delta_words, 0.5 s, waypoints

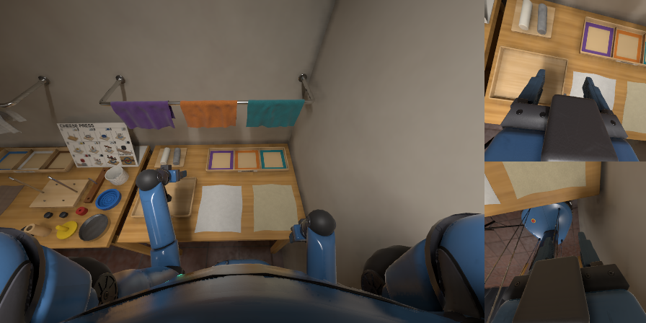R 229 715 138, 0 100 0, 100 0 3, 50. L -315 653 409, -2 79 61, 100 0 3, 76. Base. Camera 933, 0 81 59, 100 0 0

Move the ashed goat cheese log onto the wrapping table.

R near 1 tipaway 0 L near 1 tipaway 0 B559500500
